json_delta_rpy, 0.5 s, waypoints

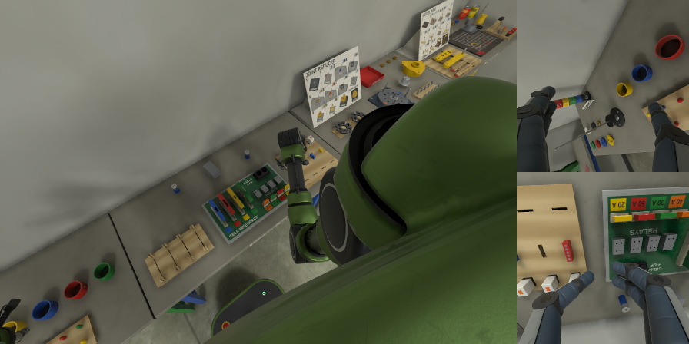R 466 -484 116, 17 10 -98, -5 99 9, 23, tips 0 -21 146, 12 20 146, -12 20 147. L 473 511 248, 63 47 -62, -50 -37 -78, 126, tips 0 75 145, 12 -74 147, -12 -74 147. Base. Head -37 57. Camera 88 -42 927, 43 -33 -84, -60 -80 0

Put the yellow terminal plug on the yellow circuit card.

{"right": {"position": {"x": -4.1, "y": -204.2, "z": -40.0}, "rotation": {"roll": -2.1, "pitch": -0.6, "yaw": -1.4}, "thumb": {"thumb_x": 0.0, "thumb_y": 0.1, "thumb_z": 0.0}, "index": {"index_x": 0.0, "index_y": 0.1, "index_z": -0.1}, "middle": {"middle_x": 0.0, "middle_y": 0.6, "middle_z": 0.0}}, "left": {"position": {"x": 0.0, "y": -0.4, "z": 0.1}, "rotation": {"roll": 0.1, "pitch": 0.0, "yaw": 0.0}}, "head": {"pan": 0.1, "tilt": 0.0}}
